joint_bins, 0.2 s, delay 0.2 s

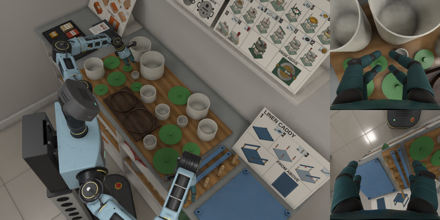R joints 102 61 -81 112 -77 106 143, 420 -248 275, 0 0 -100, 0 100 0, 112, tips 19 -66 131, 19 66 131, -19 66 131, -19 -66 131. L joints 82 110 -97 91 -80 55 -109, 355 632 94, 37 2 -93, 7 -100 1, 15, tips 19 15 131, 19 -15 131, -19 -15 131, -19 15 131. Torso joints 679. Base. Camera 189 -650 1492, 17 53 -83, 97 -25 4

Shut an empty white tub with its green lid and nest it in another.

128 128 128 128 128 128 128 255 128 128 128 128 128 128 128 128 128 128 128 128 128 126 123 123 133 123 122 34 128 128 128 128 128 128 128 128 128 128 128 128 128 128 128 128
